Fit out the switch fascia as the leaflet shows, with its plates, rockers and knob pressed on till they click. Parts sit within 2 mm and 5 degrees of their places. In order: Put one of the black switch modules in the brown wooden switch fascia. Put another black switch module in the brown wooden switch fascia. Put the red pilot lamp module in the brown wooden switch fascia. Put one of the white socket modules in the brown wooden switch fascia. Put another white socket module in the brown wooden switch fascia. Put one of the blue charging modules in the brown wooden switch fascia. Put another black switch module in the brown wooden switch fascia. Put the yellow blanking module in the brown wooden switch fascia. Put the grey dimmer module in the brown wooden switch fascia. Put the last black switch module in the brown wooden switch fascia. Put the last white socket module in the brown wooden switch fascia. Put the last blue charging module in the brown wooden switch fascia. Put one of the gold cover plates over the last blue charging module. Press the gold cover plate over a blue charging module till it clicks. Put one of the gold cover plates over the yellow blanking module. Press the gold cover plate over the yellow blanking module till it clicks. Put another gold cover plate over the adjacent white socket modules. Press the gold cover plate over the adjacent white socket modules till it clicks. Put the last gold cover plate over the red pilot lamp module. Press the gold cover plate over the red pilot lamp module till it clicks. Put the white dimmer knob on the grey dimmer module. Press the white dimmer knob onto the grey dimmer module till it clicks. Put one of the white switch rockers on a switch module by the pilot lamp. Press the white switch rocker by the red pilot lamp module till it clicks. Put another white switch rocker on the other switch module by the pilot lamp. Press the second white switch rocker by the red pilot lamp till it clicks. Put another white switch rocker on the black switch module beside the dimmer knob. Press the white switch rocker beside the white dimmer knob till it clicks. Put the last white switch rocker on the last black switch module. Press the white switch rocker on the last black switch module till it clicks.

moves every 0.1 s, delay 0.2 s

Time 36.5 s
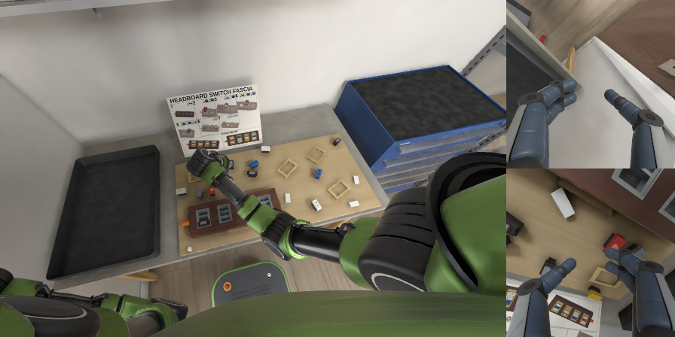C559 R464694358489599507424497435041t500470645i512529647m488528647e520647285 L353657230476597496455486412040t500529646i512472647m488472647e443656232 E486559

R516513545501529500500
R511519527501519500500
R506521513501512500500
R503515504
R502508500500503500500
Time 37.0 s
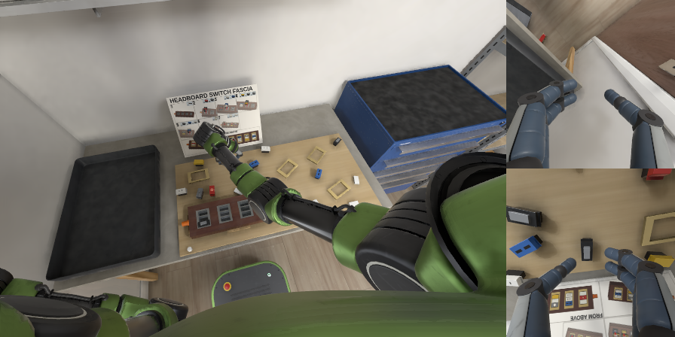C559 R472698382495599512401497483041t500470645i512529647m488528647e511633305 L353657230476597496455485412040t500529646i512472647m488472647e443656231 E486559

R501502499
hold
hold
hold
hold
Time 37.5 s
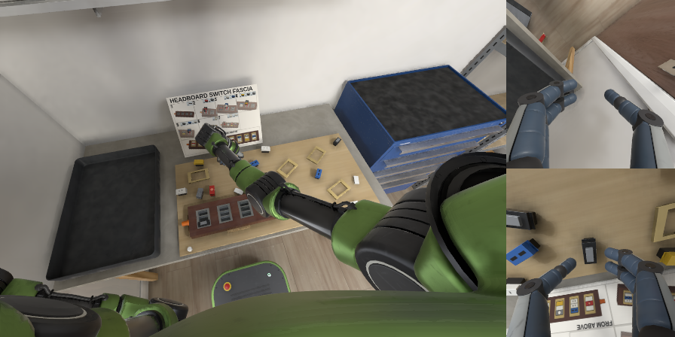C559 R473702383496599512401498489041t500470645i512529647m488528647e510631308 L353657230476597496455485412040t500529646i512472647m488472647e443656231 E486559

hold
R500499499
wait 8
R502505499
R503510499501501501500
R503512499
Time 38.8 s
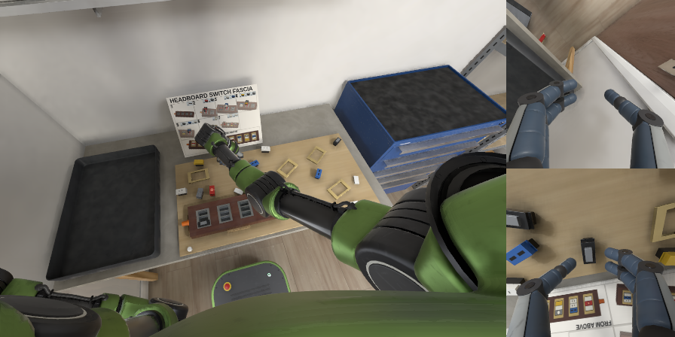C559 R472702383496599512401498489041t500470645i512529647m488528647e510631308 L353657230476597496455485412040t500529646i512472647m488472647e443656232 E486559

R503511499
R502510499500500500500
R501509499
R501506499
hold
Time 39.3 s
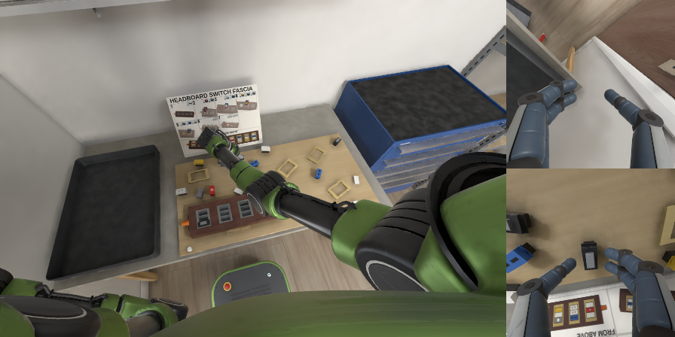C559 R473707383496599513401497489041t500470645i512529647m488528647e510630308 L353657230476597496455485412040t500529646i512472647m488472647e443656232 E486559

hold
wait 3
Rt500508500i500494499m500494499
Rt500511500
hold
Ri500495500m500495500
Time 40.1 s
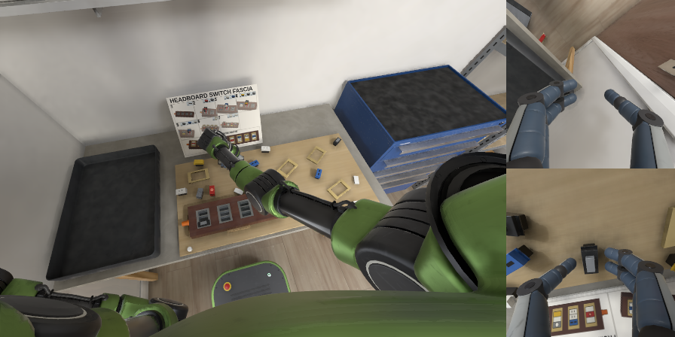C559 R473709383496599513401497489039t500472645i512528647m488528647e509630309 L353657230476597496455485412040t500529646i512472647m488472647e443656232 E486559

Ri500496500m500496500
Ri500496500m500496500
Rt500502500i500499500m500499500
Rt500509497i500495498m500495498
Rt500515494i500490496m500490496
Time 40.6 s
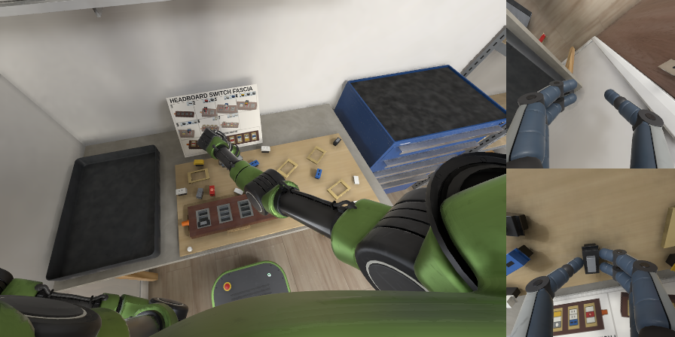C559 R473709383496599513401497489022t500481645i512520646m488520646e509630309 L353657230476597496455485412040t500529646i512472647m488472647e443656232 E486559

Rt500515494i500489496m500489496
Rt500512495
Ri500490497m500490497
R501495499t500511496
R501488499
R501477498500497500500
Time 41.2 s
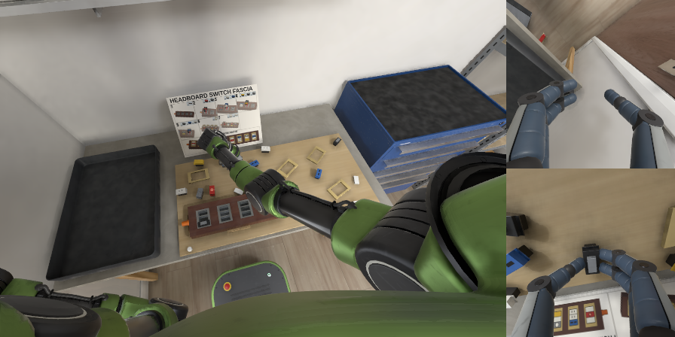C559 R473709383496599513401497489017t500484644i512519646m488519646e509630309 L353657230476597496455485412040t500529646i512472647m488472647e443656232 E486559

R500465497499492500500
R497460490499485500500
R494461480498479500500
R489470467498472499500
R484482456497466498500
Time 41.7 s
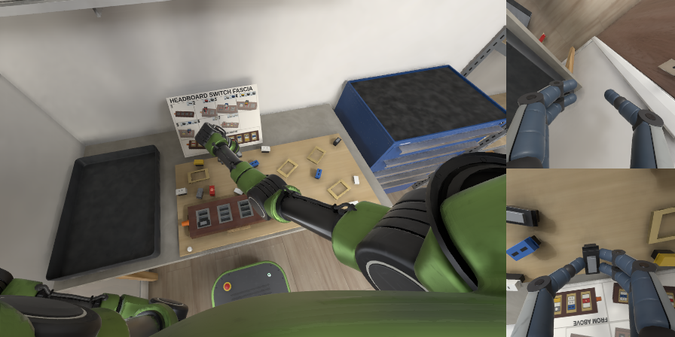C559 R472699382495599512402497482017t500484644i512519646m488519646e512633305 L353657230476597496455485412040t500529646i512472647m488472647e443656231 E486559

R480492448497461498500t500510496i500491497m500491497
R478497446497458498500
R478499445497457497500
R478499445498456497500
R478499445498456497500
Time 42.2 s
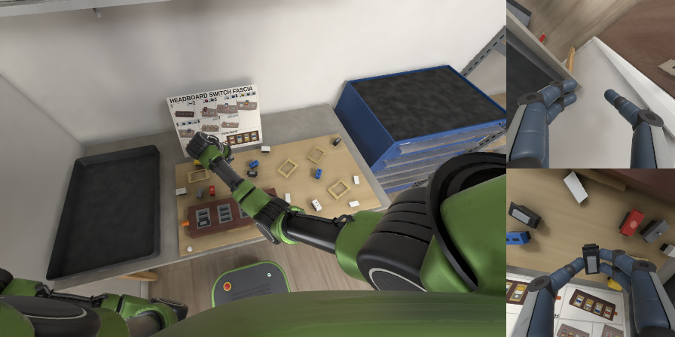C559 R465691365493600505422497437017t500484644i512519646m488519646e516643291 L353657230476597496455485412040t500529646i512472647m488472647e443656232 E486559

R478499444498456497500
R477500442498456497500
R476500440499457497500
R477502442500461497500
R479504448500467497500
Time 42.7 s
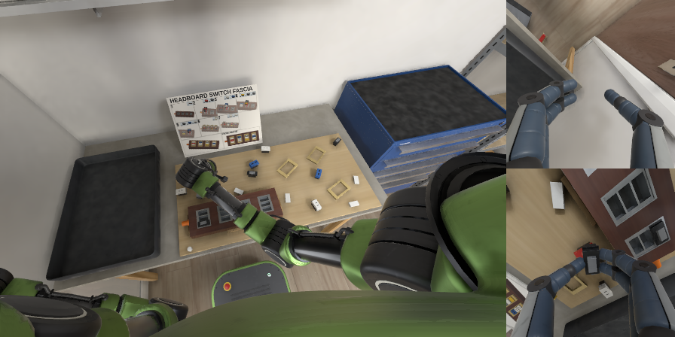C559 R455691341498600498476498403017t500484644i512519646m488519646e522649277 L353657230476597496455485412040t500529646i512472647m488472647e443656232 E486559

R484509460500476498500
R490514474499485499500
R496514486
R499509494500497501500
R501504498500499501500
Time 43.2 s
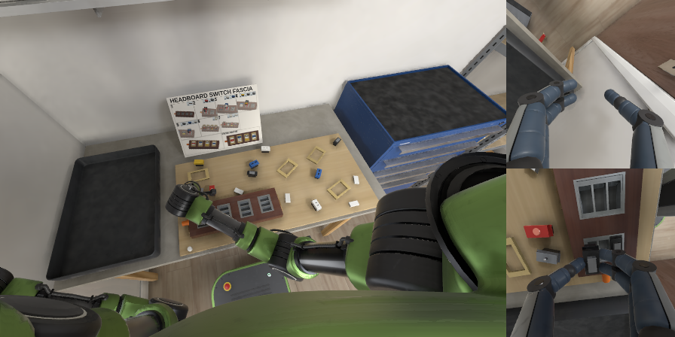C559 R446694322503600498521498402017t500484644i512519646m488519646e525652270 L353657231476597496455485412040t500529646i512472647m488472647e443656232 E486559

R501500499
hold
hold
hold
hold
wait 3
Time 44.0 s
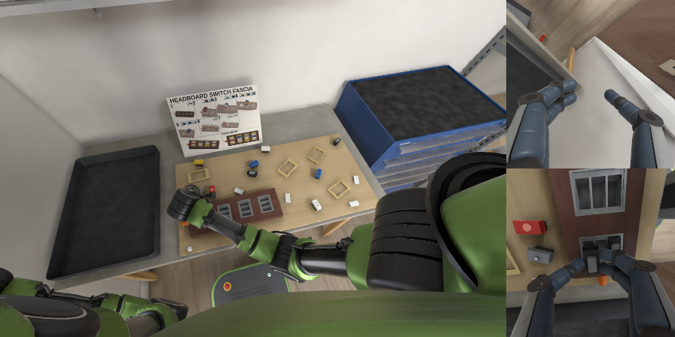C559 R446696320503600498523498403017t500484644i512519646m488519646e526652269 L353657231476597496455485412040t500529646i512472647m488472647e443656232 E486559

R501504501499500499500
R501509502
R501511502
R501511501
R499507500
R498504499
R500502499499500503500
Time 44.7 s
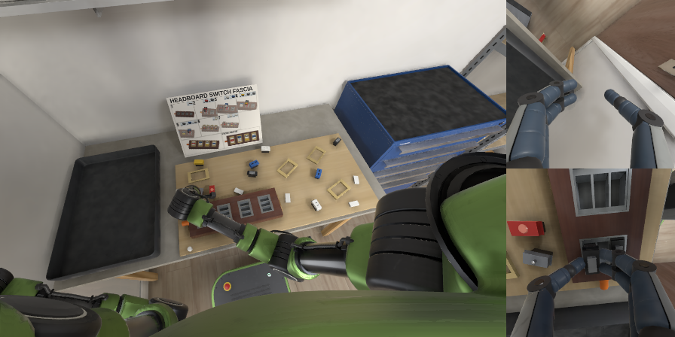C559 R445699321504600497523496403017t500484644i512519646m488519646e526652269 L353657230476597496455485412040t500529646i512472647m488472647e443656232 E486559

R502502499498500507500
R505504500497501511500
R506505501497501512500
R505503501498500509500
hold
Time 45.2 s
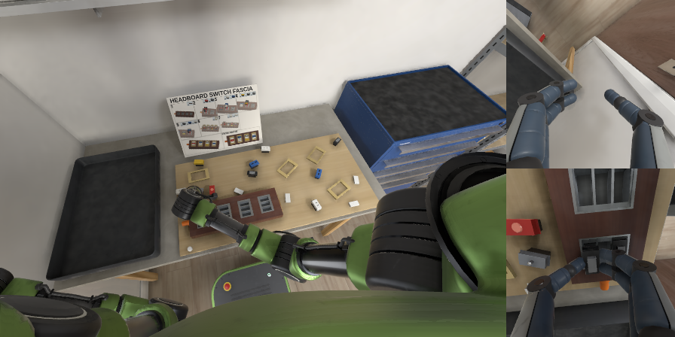C559 R445701321497600495523496403017t500484644i512519646m488519646e528653269 L353657231476597496455486412040t500529646i512472647m488472647e443656232 E486559

R502500499500500502500
R501500499
hold
hold
hold
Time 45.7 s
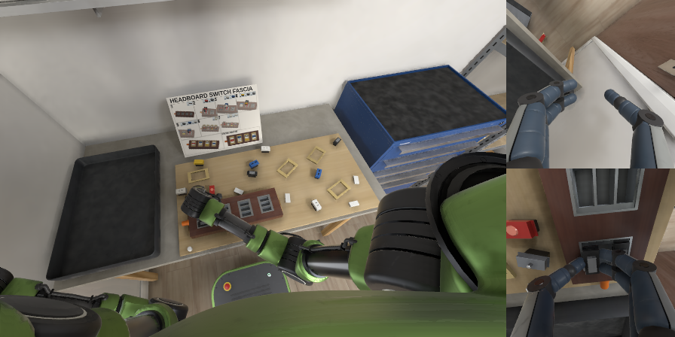C559 R446702321489599493523496403017t500484644i512519646m488519646e532654267 L353657231476597496455485412040t500529646i512472647m488472647e443656232 E486559

Rt500505499i500495499m500495499
Rt500501500i500499500m500499500
Rt500499500i500502500m500502500
Rt500498500i500503500m500503500
Rt500496500i500504500m500504500
Rt500490500i500508500m500508500
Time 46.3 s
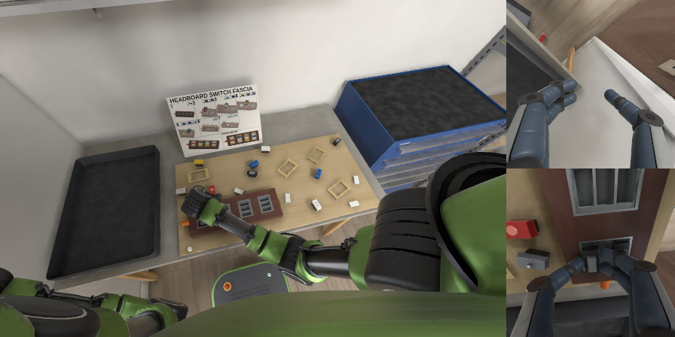C559 R446702321489599493523496403021t500483645i512520646m488520646e532654267 L353657230476597496455485412040t500529646i512472647m488472647e443656232 E486559

Rt500482500i500516500m500516500
Rt500482500i500515500m500515500
hold
hold
hold
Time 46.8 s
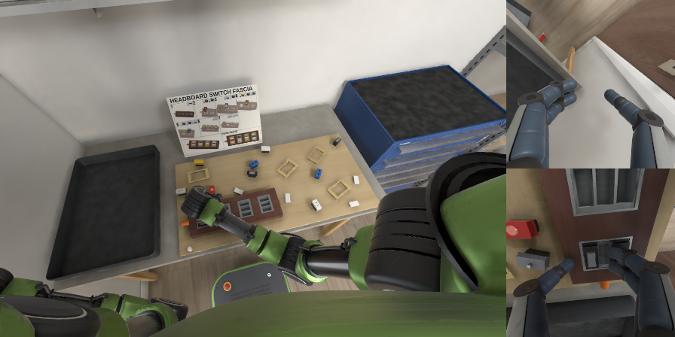C559 R446702321489599493523496403054t500464645i512535646m488536646e532654267 L353657231476597496455485412040t500529646i512472647m488472647e443656232 E486559

Rt500498501i500504501
R501495499i500505501
R502486500
R503480507i500505501
R506477520501501498500i500501500
R509481536502503496500i500499500
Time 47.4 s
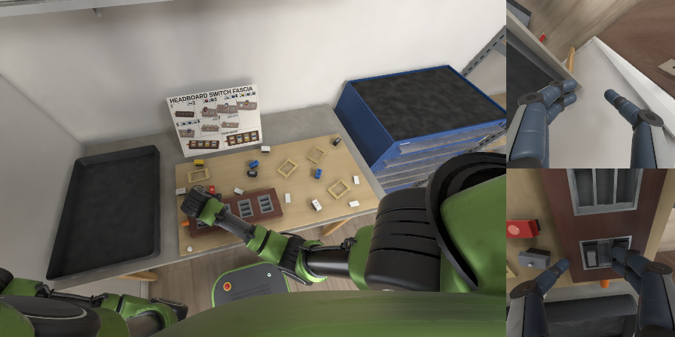C559 R446701321489599493523496403062t500459646i512539647m488538646e532654267 L353657230476597496455485412040t500529646i512472647m488472647e443656232 E486559

R513488552504505494500
R515497558504506493500
R514506554504506494500
R511513540503504495500
R507518523503503497500
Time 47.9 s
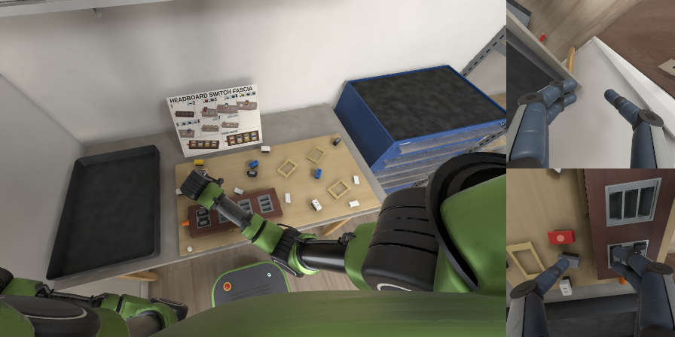C559 R450694337495600497519498402063t500459646i512540647m488538646e527651274 L353657231476597496455486412040t500529646i512472647m488472647e443656232 E486559

R504517510
R502511502501501499500
hold
hold
R501500499
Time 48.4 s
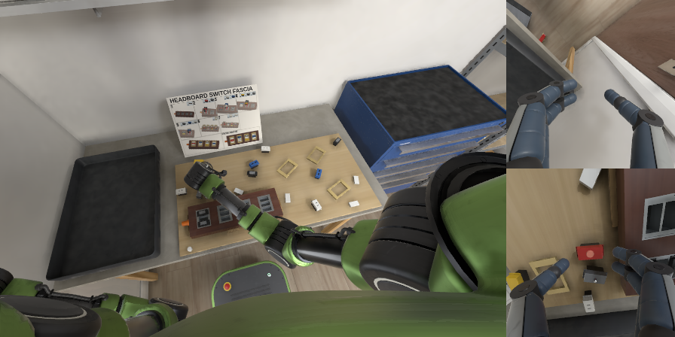C559 R453701348500600500514500401063t500459646i512540647m488538646e524650278 L353657230476597496455486412040t500529646i512472647m488472647e443656232 E486559

hold
hold
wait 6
R502504500
R502508500
R502511500
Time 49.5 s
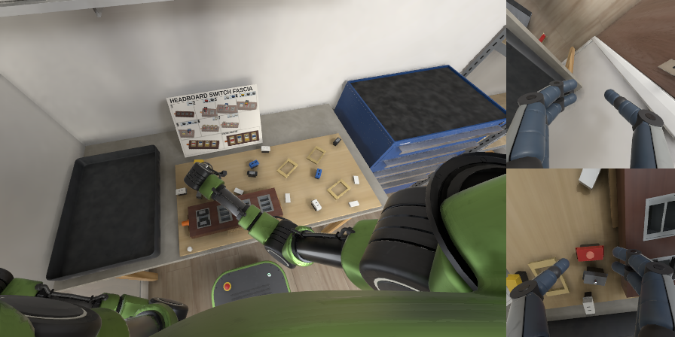C559 R452701348500600500514500401063t500459646i512540647m488538646e524650278 L353657230476597496455485412040t500529646i512472647m488472647e443656232 E486559

R501511499
R501510499
R501509499
R501506499
hold
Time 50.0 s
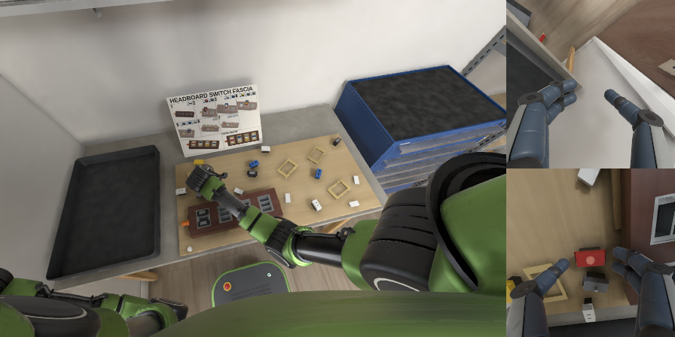C559 R453706348500600500514500401063t500459646i512540647m488538646e524650278 L353657230476597496455485412040t500529646i512472647m488472647e443656232 E486559

hold
hold
Rt500504500i500496500m500496501
Rt500512500i500488500m500490501
Rt500508499i500494499m500494500
Rt500502500m500498500
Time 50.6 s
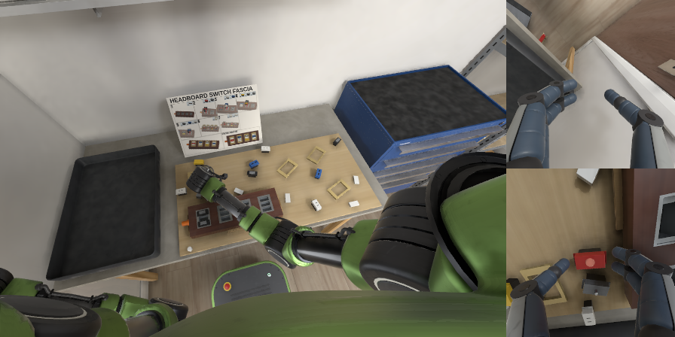C559 R453707348500600500514500401059t500461646i512538647m488537647e524650278 L353657230476597496455485412040t500529646i512472647m488472647e443656232 E486559

Rt500503499i500497499m500498499
Rt500515497i500488498m500489498
Rt500503500i500497500m500497500
Rt500506499i500495500m500495500
R501498500t500507498i500494499m500494499
R501492500t500509498i500493499m500493499
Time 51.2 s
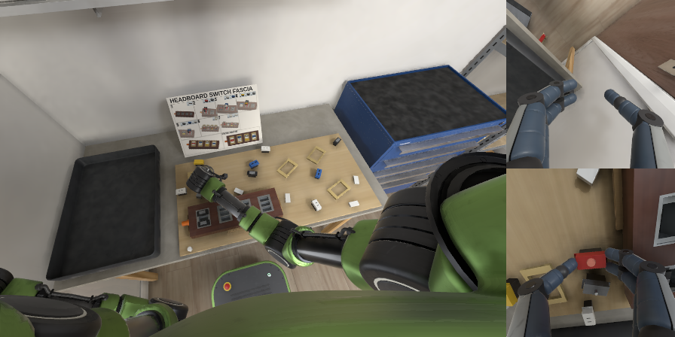C559 R453707348500600500514500401039t500472645i512529646m488529646e524650278 L353657230476597496455485412040t500529646i512472647m488472647e443656232 E486559

R501484500501502501500t500507499i500494499
R501480499504508505500t500506499i500495499m500494499
R502480498507515508500t500505499i500496499m500495499
R503481497508525512500t500504499i500497499m500496499
R502482496508532516500t500503500i500498500m500497500
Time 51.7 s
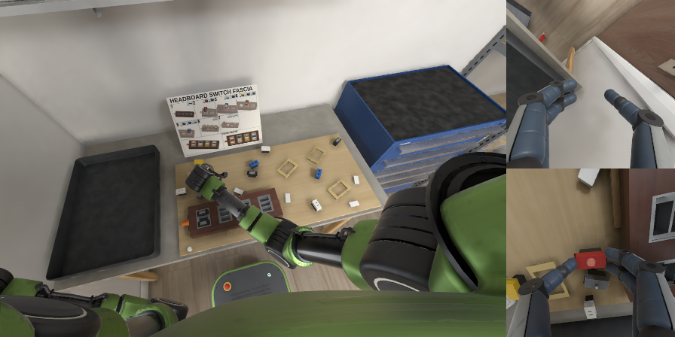C559 R453703348498600501511501401039t500472645i512528646m488528647e524650277 L353657230476597496455485412040t500529646i512472647m488472647e443656232 E486559

R502484495507538518500t500502500m500498500
R501485494505541520500
R501486493503542521500
R501487492500542522500t500502500i500498500
R501489490497542522500t500501500i500499500
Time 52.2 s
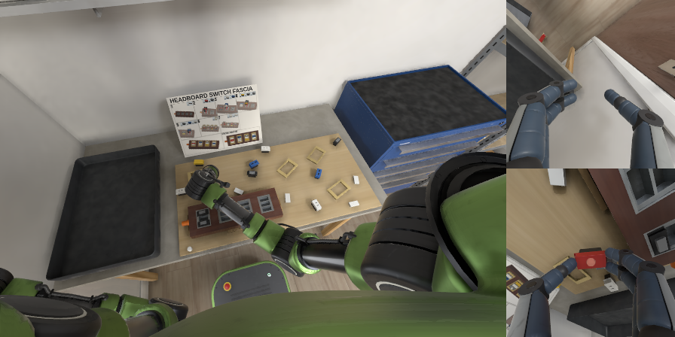C559 R452696347480597517465509407040t500472645i512529647m488529647e528652273 L353657230476597496455485412040t500529646i512472647m488472647e443656232 E486559

R501490489494542522500m500499500
R501492489492541522500
R500494488490540523500
R500495488488540523500t500501500
R500496487485539523500
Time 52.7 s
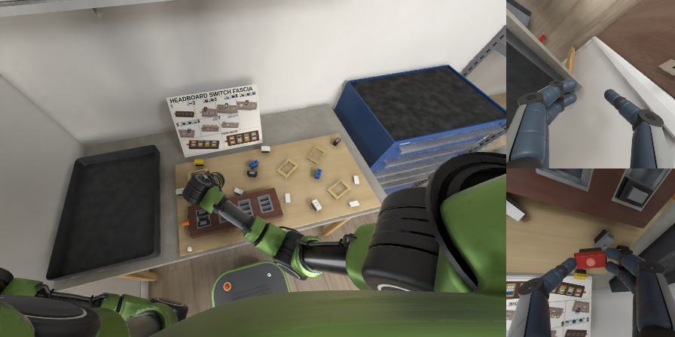C559 R452691343465588531418486445041t500471646i512529647m488529647e530653271 L353657230476597496455485412040t500529646i512472647m488472647e443656232 E486559

R500497487483539522500
R500498487482538522500
R500499487480538521500
R500499488479537520500
R499499488477537519500
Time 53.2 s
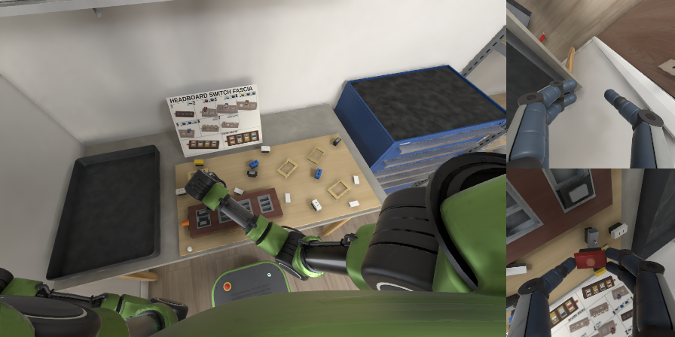C559 R451690338455582536413451504041t500471646i512529647m488529647e531653271 L353657230476597496455485412040t500529646i512472647m488472647e443656232 E486559

R499499488476537518500
R499499488475538516500
R500499487475538515500
R500499487474538513500
R500499487474538511500
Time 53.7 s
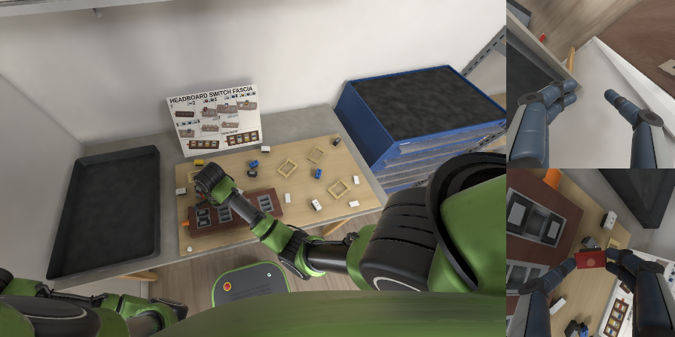C559 R450690333453581536448442562041t500471646i512529647m488529647e533653271 L353657230476597496455486412040t500529646i512472647m488472647e443656232 E486559

R499499487474538509500
R498499487474538508500
R498499487474539506500
R499499487474540504500
R499499487475541502500
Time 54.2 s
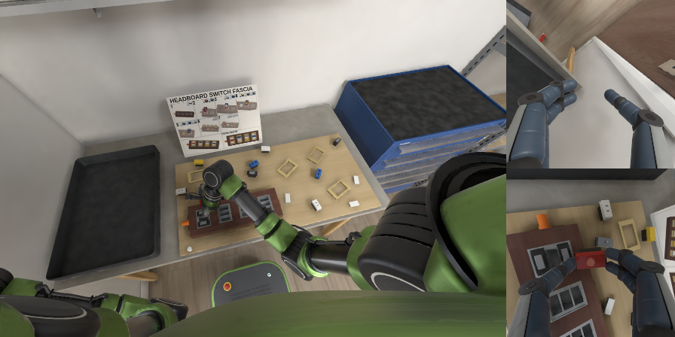C559 R449690327459586530502468595041t500471646i512529647m488529647e536654271 L353657230476597496455485412040t500529646i512472647m488472647e443656232 E486559

R498499486476541500500
R498499486478542497500
R497500485479542495500
R497501485480542492500
R497502485482541490500
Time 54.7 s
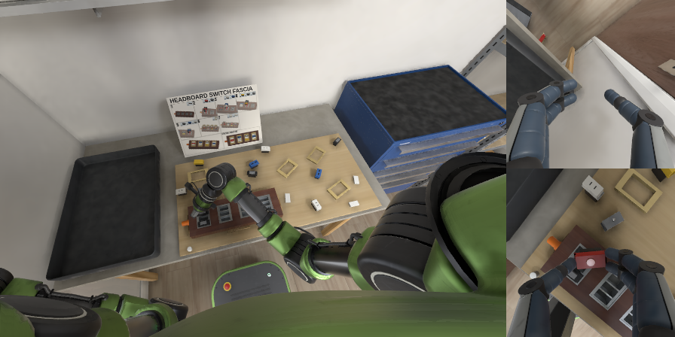C559 R448690322472594519558501581041t500471646i512529647m488529647e537654269 L353657230476597496455485412040t500529646i512472647m488472647e443656232 E486559

R497503486485537489500
R498505488488531489500
R499508491492522491500
R500510494495514493500
R501508497
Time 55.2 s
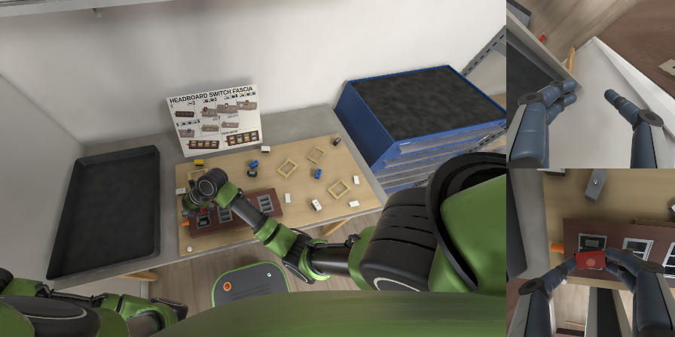C559 R447691316493600504593505536041t500471646i512529647m488529647e535654269 L353657230476597496455485412040t500529646i512472647m488472647e443656232 E486559

R501504499499503498500
hold
hold
hold
hold
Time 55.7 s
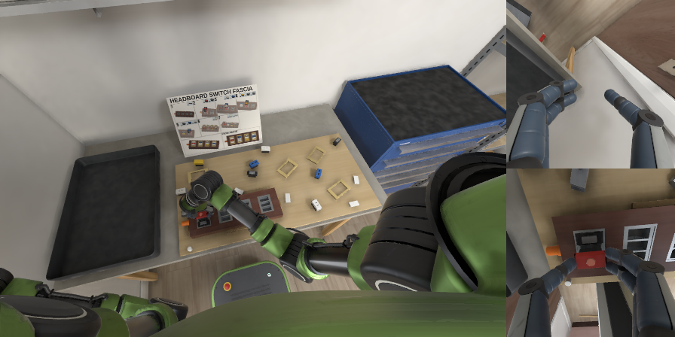C559 R447694315500600500597500524041t500471646i512529647m488529647e534654269 L353657230476597496455485412040t500529646i512472647m488472647e443656232 E486559

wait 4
R501503499501501500500
R501506499
R501509498
R501509498
R501509499
R501508499
R501509499
